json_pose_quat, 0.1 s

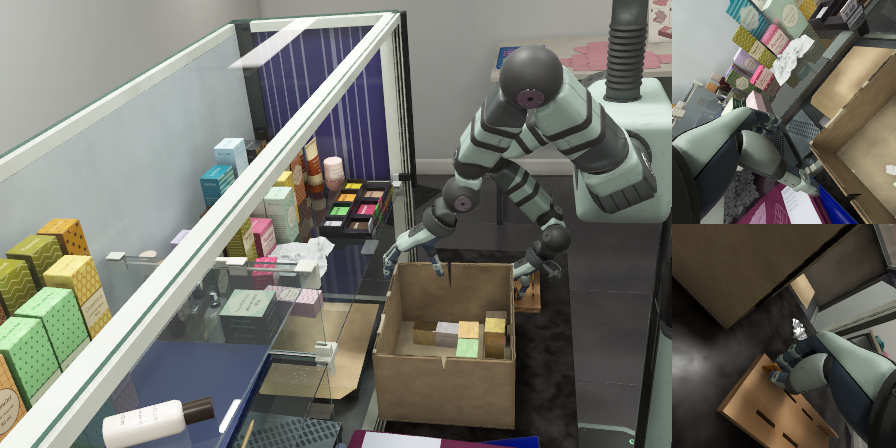R 250 -190 36, 0 -6 -100, 100 0 0, 0, tips 13 32 104, 17 44 105, 4 44 106, -11 39 103. L 436 225 368, 1 0 -100, -100 -1 -1, 81, tips 13 10 103, 18 -89 104, 3 -89 105, -11 -90 102. Base. Camera 221 1354 1093, 27 -84 -46, -96 -25 -11
{"right": {"position": [0.250, -0.190, 0.036], "rotation": [0.020, 0.708, 0.706, -0.020], "gripper": 0.000, "thumb": [0.013, 0.032, 0.104], "index": [0.017, 0.044, 0.105], "middle": [0.004, 0.044, 0.106], "ring": [-0.011, 0.039, 0.103]}, "left": {"position": [0.436, 0.225, 0.368], "rotation": [0.004, -0.710, 0.704, -0.001], "gripper": 0.081, "thumb": [0.013, 0.010, 0.103], "index": [0.018, -0.089, 0.104], "middle": [0.003, -0.089, 0.105], "ring": [-0.011, -0.090, 0.102]}, "base": [0.000, 0.000, 0.000]}

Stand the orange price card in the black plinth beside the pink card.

{"right": {"position": [0.254, -0.191, 0.046], "thumb": [0.014, 0.039, 0.102], "index": [0.017, 0.042, 0.104], "middle": [0.004, 0.040, 0.104], "ring": [-0.010, 0.038, 0.103]}}
